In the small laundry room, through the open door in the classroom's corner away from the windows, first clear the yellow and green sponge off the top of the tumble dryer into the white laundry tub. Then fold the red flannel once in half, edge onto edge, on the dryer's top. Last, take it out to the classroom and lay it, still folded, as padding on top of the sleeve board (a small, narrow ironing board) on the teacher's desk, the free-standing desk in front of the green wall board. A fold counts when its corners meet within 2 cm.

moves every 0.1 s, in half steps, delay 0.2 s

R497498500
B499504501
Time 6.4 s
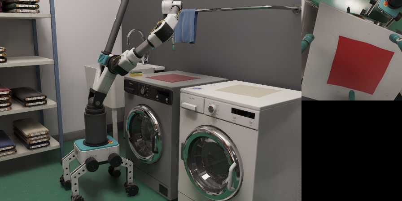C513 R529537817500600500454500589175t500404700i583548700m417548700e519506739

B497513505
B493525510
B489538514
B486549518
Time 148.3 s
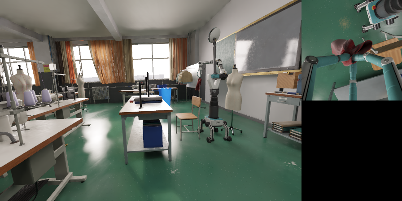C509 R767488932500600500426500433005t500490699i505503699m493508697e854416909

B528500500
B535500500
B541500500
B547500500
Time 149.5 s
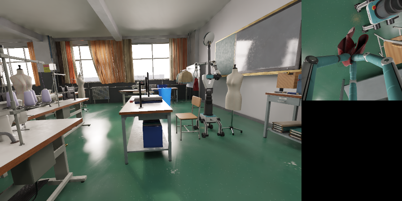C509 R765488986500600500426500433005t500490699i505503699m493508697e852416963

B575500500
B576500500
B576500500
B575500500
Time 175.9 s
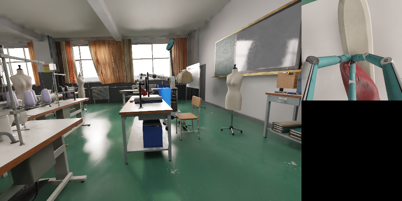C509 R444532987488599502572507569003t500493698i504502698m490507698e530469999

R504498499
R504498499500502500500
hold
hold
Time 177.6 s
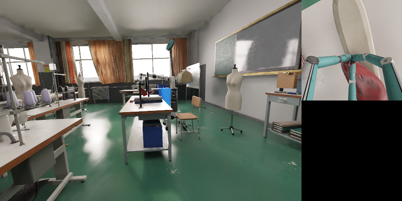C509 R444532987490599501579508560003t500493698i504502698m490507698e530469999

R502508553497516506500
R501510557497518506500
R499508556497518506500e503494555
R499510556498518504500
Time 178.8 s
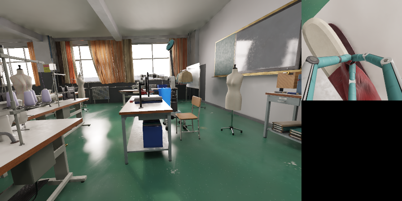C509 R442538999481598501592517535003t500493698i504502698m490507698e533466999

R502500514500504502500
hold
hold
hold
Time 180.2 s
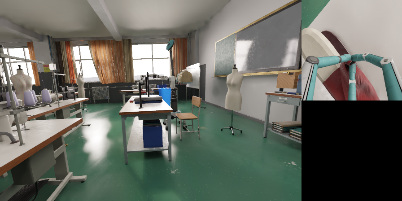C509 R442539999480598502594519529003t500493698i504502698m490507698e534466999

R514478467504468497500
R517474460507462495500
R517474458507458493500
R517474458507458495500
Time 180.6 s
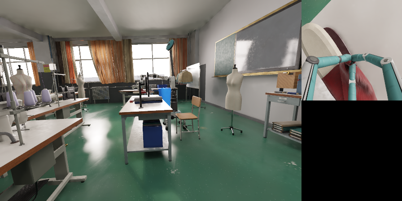C509 R442537999480598502591518538003t500493698i504502698m490507698e534465999

R518478456507458495500
R518480454507458495500
R518482452507458493500
R516486450507458493500
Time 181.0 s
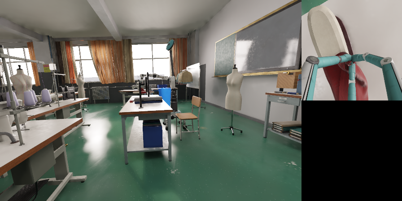C509 R445533999483599501579513560003t500493698i503502698m489507698e533464999

R518490450507456495500
R518492450505458495500
R518492454505462495500
R515492460503468494500
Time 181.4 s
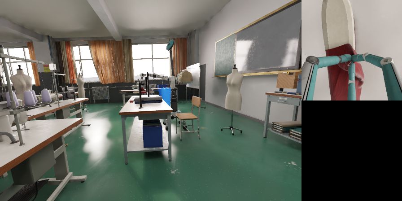C509 R448531999487599501562507578003t500493698i503502698m489506698e532464999

R509494475502480498500
R508496487
hold
hold
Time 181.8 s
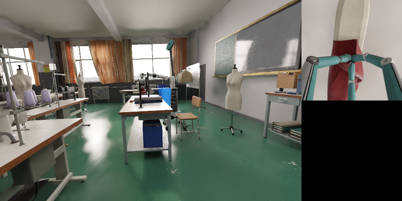C509 R450530995490599501545504589003t500493698i503502698m489506699e531464999

hold
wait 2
R504498484502488500500
R506498468502474498500
R508498453504462499500
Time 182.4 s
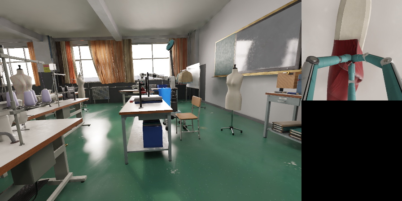C509 R450530994490599501544504590003t500493698i503502698m489506699e532464999

R509498447504458499500
R507498444506456501500
R507500444504456500500
R507502446504456500500
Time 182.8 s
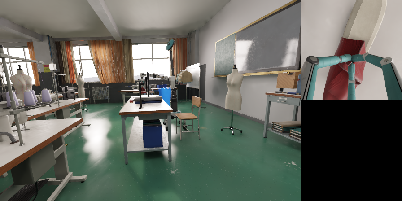C509 R451530987490600501524501597003t500493698i503502698m489506699e531465999

R506506448504456500500
R504508450504454500500
R502510452506454501500m509496497
R503510456504458500500
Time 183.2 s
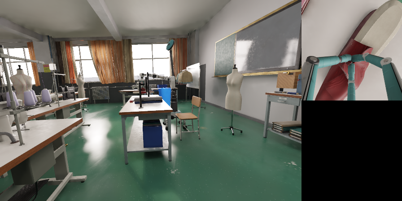C509 R451531978490600501498499600002t500493698i503502698m489505699e531466999

R503510462504464500500
R503506476502476500500t500506498
hold
hold
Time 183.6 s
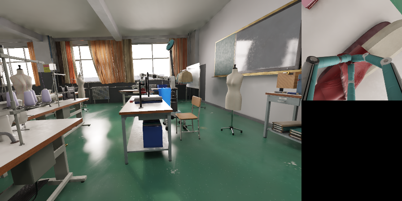C509 R451533971490599501474497596002t500494698i503502698m488505699e531469999

hold
hold
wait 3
R501494510500512502500
R497490522498522502500
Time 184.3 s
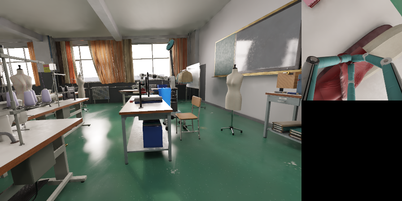C509 R451534971490599501471496596002t500494698i503502698m488505699e531469999

R491486537496534501500
R490486547496542503500
R488486549496546503500
R490486551496546503500
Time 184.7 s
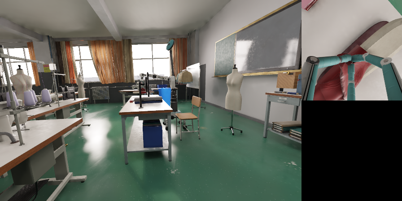C509 R450533974489599501481497598002t500494698i503502698m488505699e531468999

R488484551494546503500
R488484551494548503500
R490488551496548503500
R492494549496548503500
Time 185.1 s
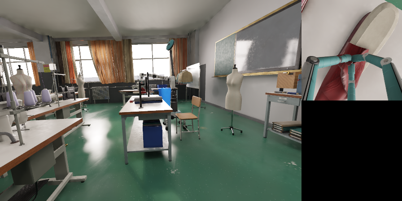C509 R447531983488599501508500600002t500494698i503502698m489506699e531467999

R492502549496546503500e502494536
R494508550493546505500
R494514552493546505500
R494514550491548505500
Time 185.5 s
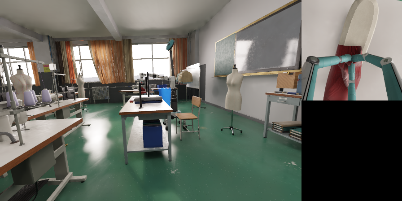C509 R445530991486599501536504593002t500494698i503502698m489506699e531465999

R496516548491548505500
R497522544493546505500
R496534534493540505500
R499544522495534505500
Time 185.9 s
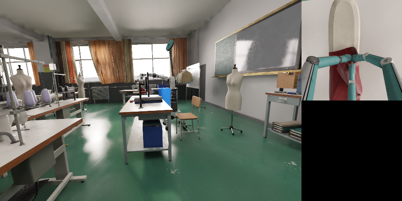C509 R444532999483599501560509579002t500494698i503502698m489507699e532464999

R501552506496524503500
R503554490498516504500
R503546472
R505538458500502500500
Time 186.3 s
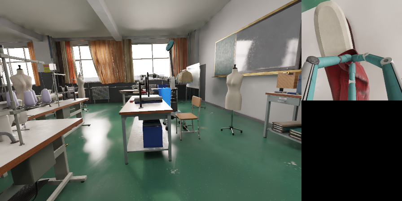C509 R443539999481598502575514565002t500494698i503502698m490507699e532466999

R504526448500498498500
R505520444500494498500
R504514448502494498500
R505510456
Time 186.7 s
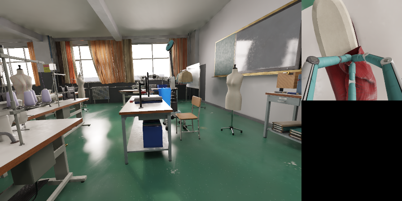C509 R443547999481598502577514562002t500494698i503502698m490507699e531470999

R505506460500496500500
R504504464500496500500
R504504464500496498500
R506502465500496498500
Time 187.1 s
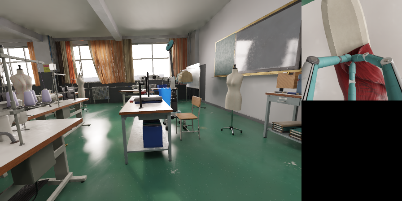C509 R443549992482598502575513564002t500494698i503502698m490507699e529472999

R506502467
R506502470500498498500
R504500480
R504500486500498500500
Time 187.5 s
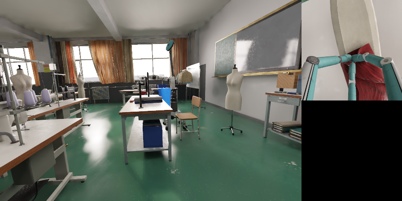C509 R443550986483598501574512566002t500494698i503502698m490507699e529473999

hold
hold
hold
hold
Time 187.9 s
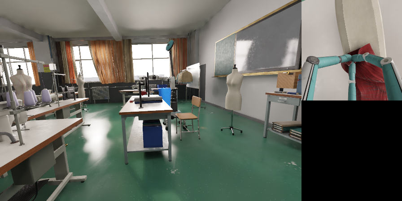C509 R444551984483599501573512567002t500494698i503502698m490507699e529474999

hold
R502496500500502500500e501500488
R502488512500508500500
R503474525498514502500
R503466539498520502500
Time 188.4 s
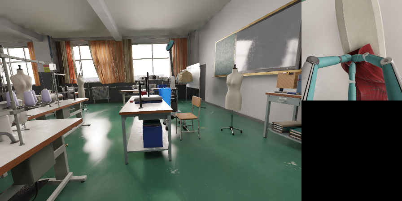C509 R444551984483599501573512567002t500494698i503502698m490507699e529474999

R502456549496524503500
R504452551496528503500
R503452555494530503500
R503462559494530501500
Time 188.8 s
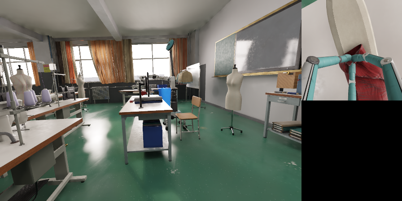C509 R443546989482598502580513559002t500494698i503502698m490507699e530470999

R500472564494532501500
R500482566494532501500
R500488568496532501500
R499496570496530501500
